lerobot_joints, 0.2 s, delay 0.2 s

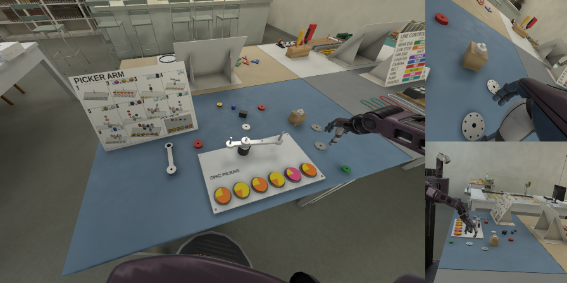R joints 103 59 -122 76 82 -38 33, 595 -389 73, 0 0 -100, 99 -14 0, 60, tips 13 3 105, 20 76 106, 6 76 105, -9 33 56, -18 32 50. Torso joints 636. Base. Camera 126 11 512, 62 12 -78, 19 -98 0
{"j1.pos": 102.7, "j2.pos": 59.1, "j3.pos": -122.3, "j4.pos": 75.9, "j5.pos": 81.6, "j6.pos": -38.0, "j7.pos": 33.3, "grip.pos": 74, "thumb_x.pos": 12.8, "thumb_y.pos": 3.0, "thumb_z.pos": 104.8, "index_x.pos": 20.0, "index_y.pos": 75.6, "index_z.pos": 105.6, "middle_x.pos": 5.6, "middle_y.pos": 75.5, "middle_z.pos": 105.2, "ring_x.pos": -8.6, "ring_y.pos": 33.3, "ring_z.pos": 55.8, "little_x.pos": -17.9, "little_y.pos": 32.5, "little_z.pos": 49.9, "t1.pos": 635.8, "forward.pos": 0.0, "left.pos": 0.0, "turn_left.pos": 0.0}

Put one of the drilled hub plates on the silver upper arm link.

{"j1.pos": 98.6, "j2.pos": 58.6, "j3.pos": -121.3, "j4.pos": 73.3, "j5.pos": 84.4, "j6.pos": -33.7, "j7.pos": 27.7, "grip.pos": 74, "thumb_x.pos": 12.1, "thumb_y.pos": 3.1, "thumb_z.pos": 104.7, "index_x.pos": 20.0, "index_y.pos": 75.8, "index_z.pos": 105.6, "middle_x.pos": 5.6, "middle_y.pos": 75.7, "middle_z.pos": 105.2, "ring_x.pos": -8.7, "ring_y.pos": 33.4, "ring_z.pos": 55.7, "little_x.pos": -17.6, "little_y.pos": 32.4, "little_z.pos": 49.9, "t1.pos": 635.9, "forward.pos": 0.0, "left.pos": 0.0, "turn_left.pos": 0.0}
